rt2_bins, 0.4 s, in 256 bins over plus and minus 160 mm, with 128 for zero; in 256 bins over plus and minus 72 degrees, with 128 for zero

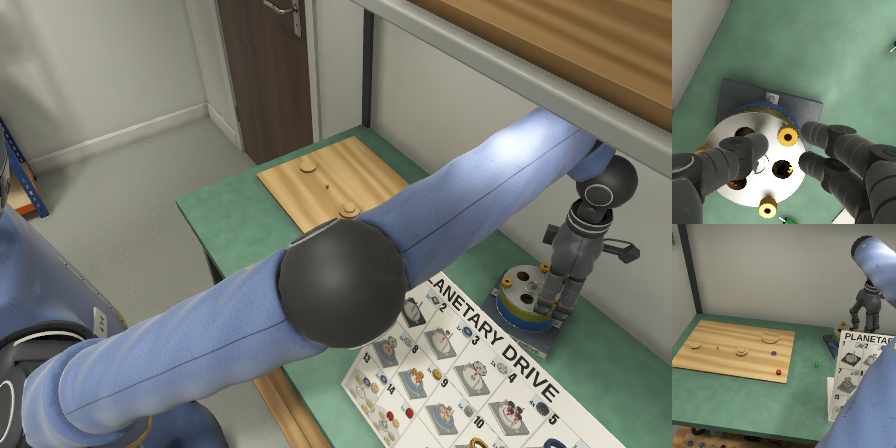R 881 -463 117, 0 0 -100, -83 -55 0, 27, tips 0 -26 176, 15 24 177, -15 25 178. Base. Camera 293 -747 844, 34 62 -71, 87 -49 -2

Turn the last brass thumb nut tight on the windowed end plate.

0 124 126 128 128 128 201 209 128 128 128 128 128 128 128 128 128 128 128 128
